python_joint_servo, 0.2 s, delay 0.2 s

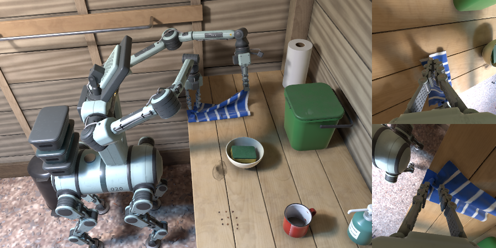R joints 122 12 -104 93 -59 83 -31, 476 56 898, 0 0 -100, 96 28 0, 25. L joints 110 19 -102 44 -54 86 -152, 726 94 945, 7 -39 -92, 2 -92 39, 2. Torso joints 235. Camera 454 -1218 1935, -1 74 -67, 100 -4 -7
right.servo_j([2.127, 0.206, -1.806, 1.620, -1.026, 1.454, -0.537])
right.gripper.move(0.025)
left.servo_j([1.919, 0.327, -1.779, 0.762, -0.948, 1.509, -2.658])
left.gripper.move(0.002)
torso.move(0.235)

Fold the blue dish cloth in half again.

right.servo_j([2.104, 0.187, -1.775, 1.600, -1.047, 1.476, -0.789])
right.gripper.move(0.022)
left.servo_j([1.920, 0.327, -1.779, 0.760, -0.947, 1.510, -2.659])
left.gripper.move(0.000)
